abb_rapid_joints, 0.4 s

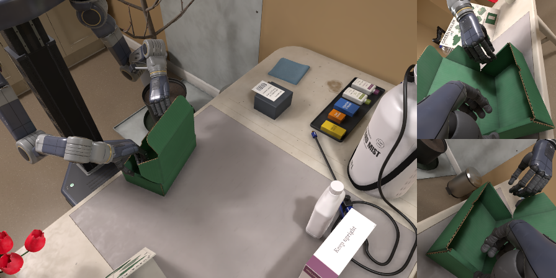R joints 5 40 -17 75 50 -94 -89, 541 -40 849, 32 9 -94, -27 96 0, 31, tips 15 24 125, 21 69 125, 4 69 125, -13 71 122, -27 73 109. L joints 52 18 -46 117 42 -87 -50, 461 177 885, 33 6 -94, -55 83 -14, 31, tips 15 -24 124, 21 -70 125, 4 -69 126, -13 -71 121, -28 -72 109. Torso joints 535. Base. Camera 1181 -284 1719, -47 44 -76, 73 68 -6
T_ROB_R: MoveAbsJ [4.6,40.1,-17.0,75.0,49.7,-94.5,-89.3], vmax, fine, tool0;
T_ROB_R: g_MoveTo 30.6;
T_ROB_R: Set_thumb [14.9,23.7,124.6];
T_ROB_R: Set_index [21.0,69.2,125.0];
T_ROB_R: Set_middle [3.8,69.5,125.4];
T_ROB_R: Set_ring [-12.5,70.6,121.5];
T_ROB_R: Set_little [-27.4,72.7,109.0];
T_ROB_L: MoveAbsJ [52.3,18.4,-45.7,117.1,41.7,-86.6,-50.4], vmax, fine, tool0;
T_ROB_L: g_MoveTo 30.8;
T_ROB_L: Set_thumb [14.7,-23.6,124.2];
T_ROB_L: Set_index [21.0,-69.5,125.2];
T_ROB_L: Set_middle [3.6,-69.4,125.7];
T_ROB_L: Set_ring [-12.9,-70.6,121.3];
T_ROB_L: Set_little [-27.8,-72.5,108.9];
Set_torso [534.9];
Set_base [0.0,0.0,0.0];

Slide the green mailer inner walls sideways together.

T_ROB_R: MoveAbsJ [5.4,36.6,-17.6,70.2,49.6,-89.7,-97.3], vmax, fine, tool0;
T_ROB_R: g_MoveTo 30.9;
T_ROB_R: Set_thumb [14.9,23.6,124.8];
T_ROB_R: Set_index [20.9,69.3,125.0];
T_ROB_R: Set_middle [3.8,69.6,125.4];
T_ROB_R: Set_ring [-12.5,71.4,121.5];
T_ROB_R: Set_little [-27.5,72.7,109.0];
T_ROB_L: MoveAbsJ [51.8,22.5,-47.8,107.9,46.4,-88.1,-65.0], vmax, fine, tool0;
T_ROB_L: g_MoveTo 30.9;
T_ROB_L: Set_thumb [14.5,-23.2,124.0];
T_ROB_L: Set_little [-27.6,-71.9,109.6];
Set_base [0.0,-0.1,0.0];
